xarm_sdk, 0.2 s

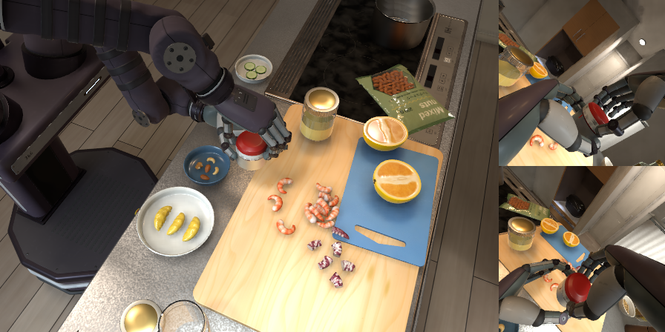R 728 -31 245, 1 0 -100, 96 27 1, 55, tips 15 8 140, 21 78 141, 4 78 140, -12 74 136, -27 76 121. L 727 -25 214, 71 -71 0, -71 -71 0, 57, tips 18 -2 140, 22 -74 141, 4 -74 142, -13 -114 135, -29 -112 117. Camera 920 -481 874, -23 52 -82, 91 41 0
right.set_servo_cartesian([728.4, -30.6, 244.7, 179.3, 0.0, 105.5])
right.set_gripper_position(411)
right.move_thumb(14.8, 7.8, 139.7)
right.move_index(21.3, 77.6, 140.6)
right.move_middle(3.8, 78.3, 140.4)
right.move_ring(-12.5, 73.9, 136.0)
right.move_little(-27.1, 76.4, 120.7)
left.set_servo_cartesian([727.3, -24.5, 214.2, -59.7, -89.9, -165.2])
left.set_gripper_position(426)
left.move_thumb(17.5, -1.8, 140.4)
left.move_index(21.6, -74.3, 141.4)
left.move_middle(3.8, -73.8, 142.0)
left.move_ring(-12.6, -113.7, 135.3)
left.move_little(-28.9, -112.4, 117.4)

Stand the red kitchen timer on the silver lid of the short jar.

right.set_servo_cartesian([728.8, -29.1, 245.7, 179.3, 0.0, 104.1])
right.set_gripper_position(299)
right.move_thumb(17.2, 26.9, 137.7)
right.move_index(20.6, 65.7, 138.5)
right.move_middle(4.1, 73.4, 139.2)
right.move_ring(-12.5, 73.7, 136.0)
right.move_little(-27.1, 76.2, 120.7)
left.set_servo_cartesian([726.4, -26.0, 214.6, -56.0, -89.8, -169.0])
left.set_gripper_position(316)
left.move_thumb(17.3, -8.2, 140.5)
left.move_index(21.3, -68.1, 140.9)
left.move_middle(4.0, -66.9, 140.4)
left.move_ring(-12.6, -113.2, 135.2)
left.move_little(-28.9, -113.5, 117.1)
